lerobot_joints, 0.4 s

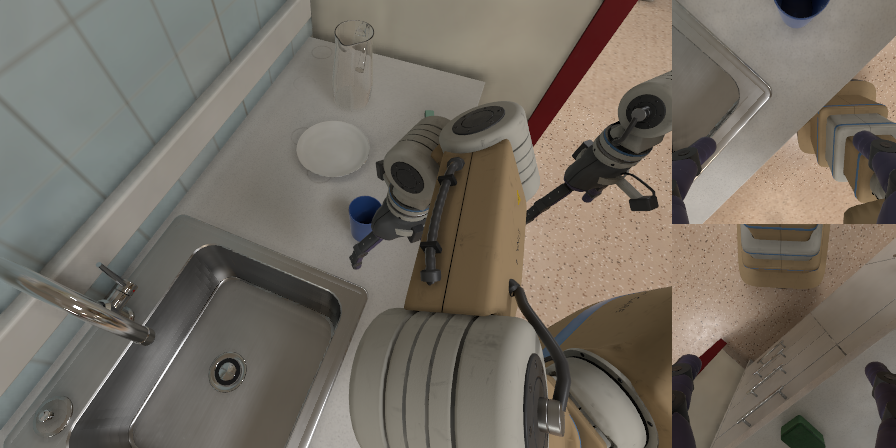R joints 141 -13 -93 80 -84 50 95, 283 19 1117, 0 0 -100, 0 100 0, 126, tips 0 -74 146, 0 74 147. L joints -12 146 39 115 -70 51 -117, 317 325 1122, 3 0 -100, 0 -100 0, 110, tips 0 63 146, 0 -63 147. Torso joints 468. Camera 124 495 1636, 46 -17 -87, -37 -93 -1
{"right_j1.pos": 141.4, "right_j2.pos": -13.2, "right_j3.pos": -93.0, "right_j4.pos": 79.7, "right_j5.pos": -83.6, "right_j6.pos": 50.1, "right_j7.pos": 94.6, "right_grip.pos": 100, "right_thumb_x.pos": 0.0, "right_thumb_y.pos": -74.4, "right_thumb_z.pos": 146.1, "right_index_x.pos": 0.0, "right_index_y.pos": 73.6, "right_index_z.pos": 146.7, "left_j1.pos": -12.5, "left_j2.pos": 145.9, "left_j3.pos": 39.2, "left_j4.pos": 115.1, "left_j5.pos": -70.1, "left_j6.pos": 50.8, "left_j7.pos": -117.3, "left_grip.pos": 87, "left_thumb_x.pos": 0.0, "left_thumb_y.pos": 63.4, "left_thumb_z.pos": 146.3, "left_index_x.pos": 0.0, "left_index_y.pos": -62.7, "left_index_z.pos": 147.0, "t1.pos": 467.8}

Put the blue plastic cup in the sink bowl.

{"right_j1.pos": 141.4, "right_j2.pos": -13.3, "right_j3.pos": -93.1, "right_j4.pos": 79.6, "right_j5.pos": -83.6, "right_j6.pos": 50.1, "right_j7.pos": 94.5, "right_grip.pos": 100, "right_thumb_x.pos": 0.0, "right_thumb_y.pos": -74.4, "right_thumb_z.pos": 146.1, "right_index_x.pos": 0.0, "right_index_y.pos": 73.6, "right_index_z.pos": 146.8, "left_j1.pos": -14.7, "left_j2.pos": 141.1, "left_j3.pos": 44.7, "left_j4.pos": 123.0, "left_j5.pos": -67.1, "left_j6.pos": 36.6, "left_j7.pos": -105.7, "left_grip.pos": 81, "left_thumb_x.pos": 0.0, "left_thumb_y.pos": 61.9, "left_thumb_z.pos": 145.6, "left_index_x.pos": 0.0, "left_index_y.pos": -59.6, "left_index_z.pos": 146.1, "t1.pos": 467.6}
